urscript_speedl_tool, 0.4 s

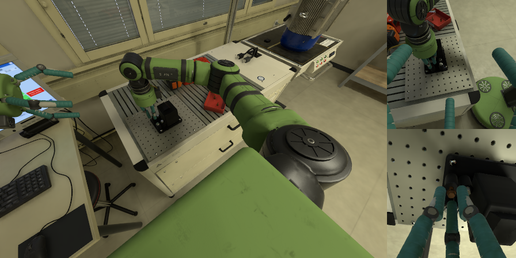R -187 451 382, 0 100 0, 20 0 98, 18. L -284 216 235, 81 43 40, 57 -39 -72, 102. Camera 521, 0 83 56, 100 0 0

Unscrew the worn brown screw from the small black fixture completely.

speedl(in_tool([0.000, 0.000, 0.002, 0.00, 0.00, 2.01]), a=5) # right
rq_move(210) # right
speedl(in_tool([0.000, 0.000, 0.000, 0.00, 0.00, 0.00]), a=5) # left
rq_move(0) # left
